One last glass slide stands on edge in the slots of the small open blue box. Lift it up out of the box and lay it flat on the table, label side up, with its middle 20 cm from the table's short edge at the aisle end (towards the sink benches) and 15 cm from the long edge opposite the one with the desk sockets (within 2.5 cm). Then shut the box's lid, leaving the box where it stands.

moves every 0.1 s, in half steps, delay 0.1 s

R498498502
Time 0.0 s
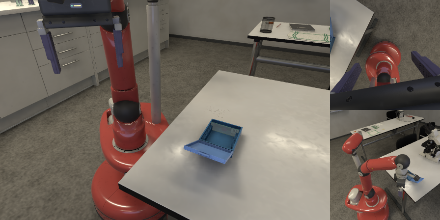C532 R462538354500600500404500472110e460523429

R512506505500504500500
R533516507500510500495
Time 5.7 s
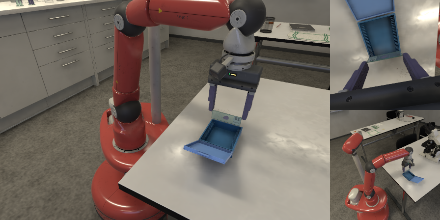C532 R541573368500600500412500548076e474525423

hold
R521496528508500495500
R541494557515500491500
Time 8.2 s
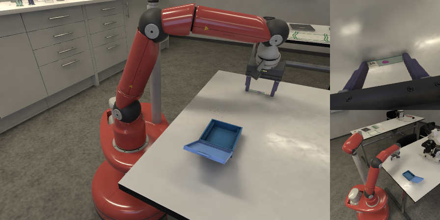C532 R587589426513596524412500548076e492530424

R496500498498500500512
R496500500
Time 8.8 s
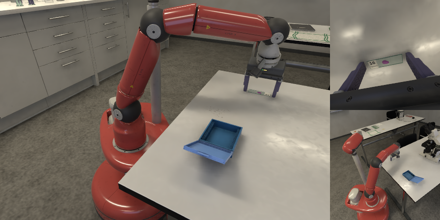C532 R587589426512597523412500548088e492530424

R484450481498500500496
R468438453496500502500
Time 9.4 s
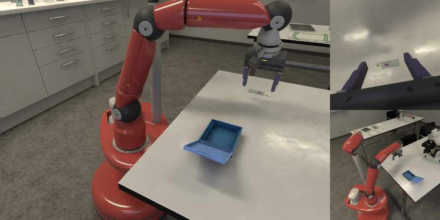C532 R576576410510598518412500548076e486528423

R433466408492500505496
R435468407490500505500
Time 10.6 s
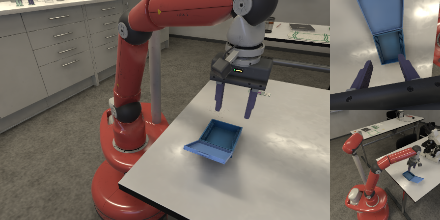C532 R536566351503600506412500548052e478529410

R431500404494500503496
R431500406494500503500e495524442
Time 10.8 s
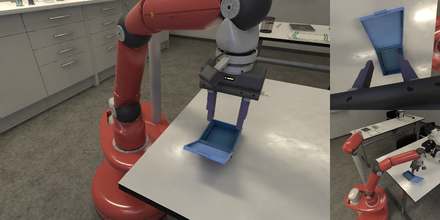C532 R529566341502600504412500548048e478531406

R435500407494500503500e494528438
R443500423
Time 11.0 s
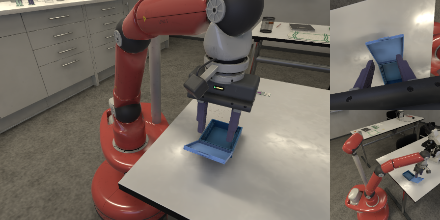C532 R522566331501600502412500548048e477534399

R457500444496500502500
R475500470
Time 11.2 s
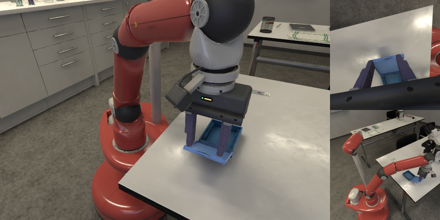C532 R516566324501600501412500548048e476536395

R491498491498500500503
hold
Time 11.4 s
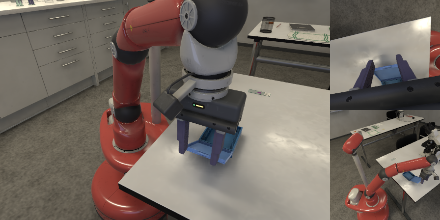C532 R515566321500600500412500547048e476537394

R498498502500500500496
hold
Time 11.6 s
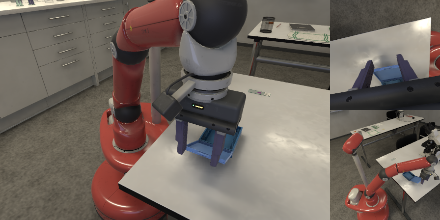C532 R515566321500600500412500547048e476537394

hold
hold
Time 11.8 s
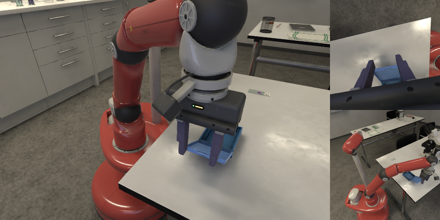C532 R515566321500600500412500547046e477537394

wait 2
R500516502
R500534502
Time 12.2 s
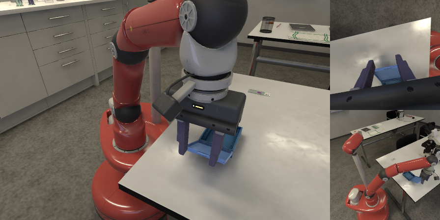C532 R515567321500600500412500547046e476537394

R500554502
R500560504
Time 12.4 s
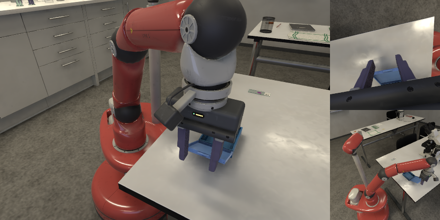C532 R515573321500600500412500547046e475535396

R505548514
R510522525
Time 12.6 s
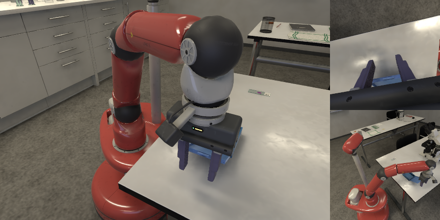C532 R516579322500600500412500547046e475534398

R513486531
R513458531
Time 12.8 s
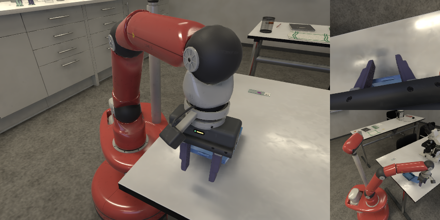C532 R517578325500600500412500548046e475533400

R515444531
R517444533
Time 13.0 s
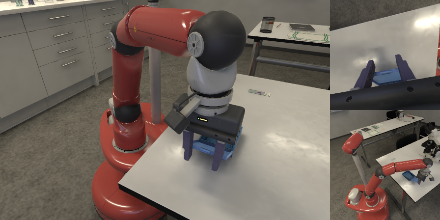C532 R519573328500600500412500547046e475532402

R517450535
R518454539
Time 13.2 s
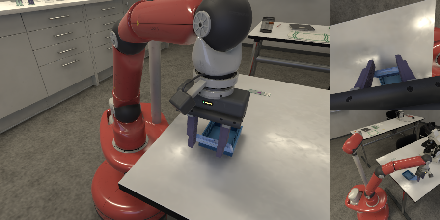C532 R521568332500600500412500547046e476532403

R518460541
R520464544
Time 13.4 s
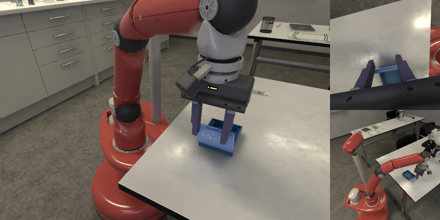C532 R523563336500600500412500547046e476531405

R522480546
R525494550
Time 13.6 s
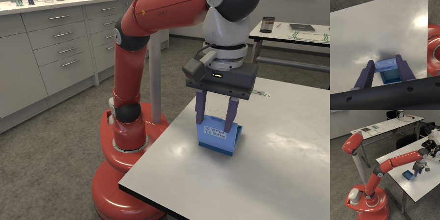C532 R525561340500600500412500548046e477530407

R527504554
R529506560
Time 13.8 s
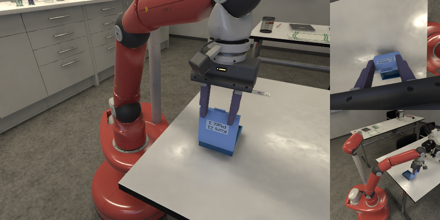C532 R528561346500600500412500548046e476529411

R529512560
R529522560
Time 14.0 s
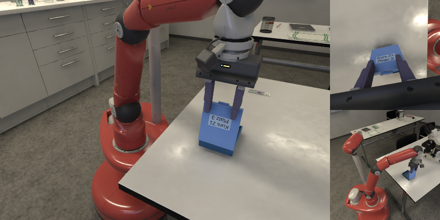C532 R532563352500600500412500548046e476528415

R527532554
R525542550
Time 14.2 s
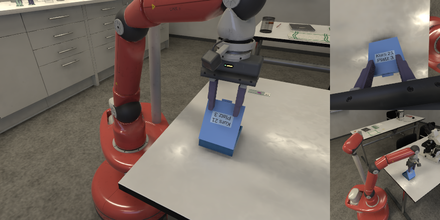C532 R535566358500600500412500548046e475526418

R520548540
R515550533
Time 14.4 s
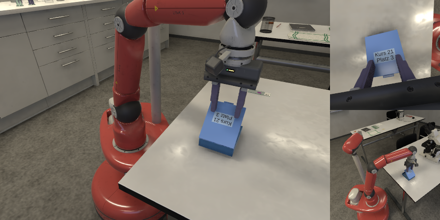C532 R537571362500600500412500547046e474526421

R508548521
R503542516
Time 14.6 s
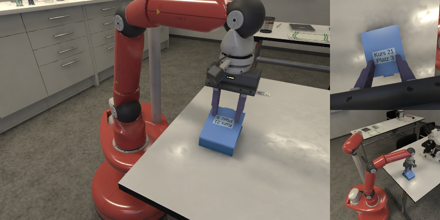C532 R539576364500600500412500547046e474525422

R501534508
R498524504
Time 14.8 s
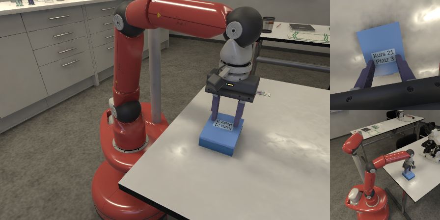C532 R539580365500600500412500547046e474525423

R498514500
hold
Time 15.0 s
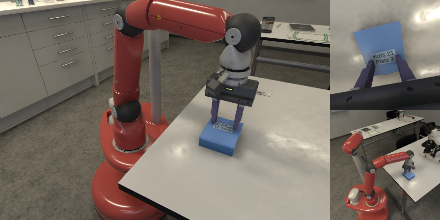C532 R539582365500600500412500547046e473525423

hold
R496478502500500500510
R493452507500500500538
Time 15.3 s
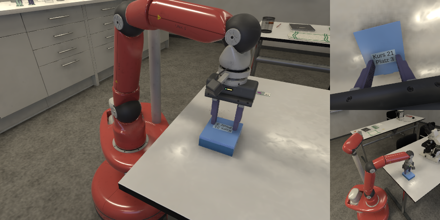C532 R539582365500600500412500547046e473525423

R482424518
R472414529500500500536
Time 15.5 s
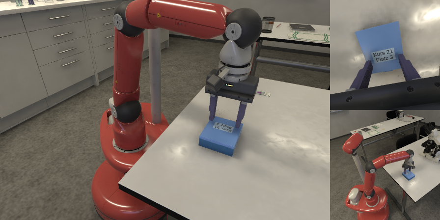C532 R538576366500600500412500547072e473525425

R471424531
R476444524
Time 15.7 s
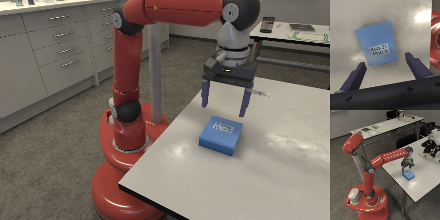C532 R535567369500600500412500547100e471524427

R485470513
hold
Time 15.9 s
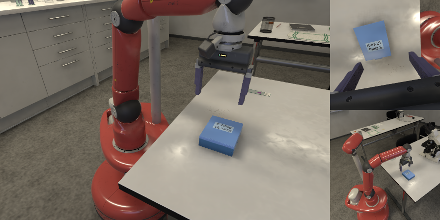C532 R533562371500600500412500547100e470524428

hold
hold
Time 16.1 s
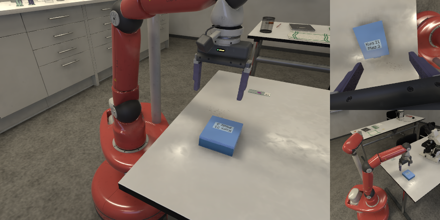C532 R533562372500600500412500547100e470524428

hold
hold
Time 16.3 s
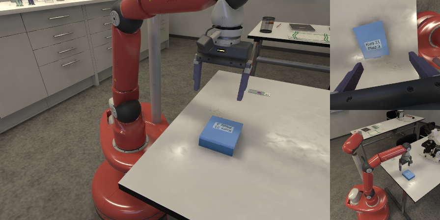C532 R533562372500600500412500547100e470524428

hold
hold
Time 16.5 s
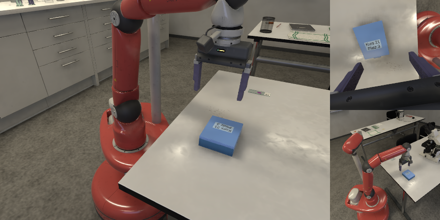C532 R533562372500600500412500547100e470524428

hold
hold
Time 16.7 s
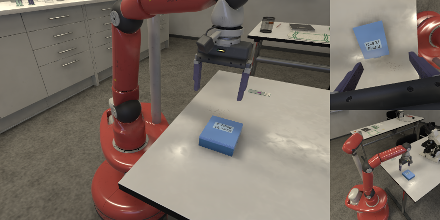C532 R533562372500600500412500547100e470524428

hold
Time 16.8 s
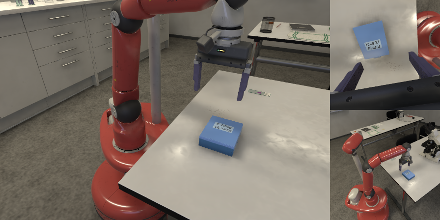C532 R533562372500600500412500547100e470524428

R498498502
done
